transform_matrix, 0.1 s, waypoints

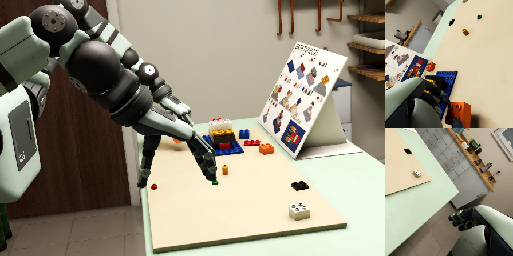R 463 -371 213, 0 0 -100, 98 21 0, 81, tips 13 -10 103, 18 89 104, 3 89 105, -11 90 102. L 456 379 61, 0 0 -100, -90 44 0, 16, tips 14 -19 91, 14 -58 92, 6 -37 56, -8 -35 50. Base. Camera 496 -1109 490, 0 96 -27, 100 -2 -8
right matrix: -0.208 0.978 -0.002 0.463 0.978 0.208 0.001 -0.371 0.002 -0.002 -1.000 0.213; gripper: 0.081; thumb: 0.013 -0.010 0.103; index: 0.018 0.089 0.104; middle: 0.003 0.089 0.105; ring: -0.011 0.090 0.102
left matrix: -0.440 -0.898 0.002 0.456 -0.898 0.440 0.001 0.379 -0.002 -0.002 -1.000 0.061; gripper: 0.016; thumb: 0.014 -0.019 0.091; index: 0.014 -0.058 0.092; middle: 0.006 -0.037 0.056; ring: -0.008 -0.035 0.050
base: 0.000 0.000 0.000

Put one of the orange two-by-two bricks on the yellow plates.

right matrix: -0.203 0.979 0.001 0.464 0.979 0.203 0.004 -0.371 0.004 0.002 -1.000 0.213
left matrix: -0.440 -0.898 0.002 0.456 -0.898 0.440 0.000 0.379 -0.001 -0.002 -1.000 0.063; gripper: 0.001; thumb: 0.015 -0.030 0.087; index: 0.016 -0.049 0.089; middle: 0.006 -0.038 0.054; ring: -0.008 -0.036 0.048
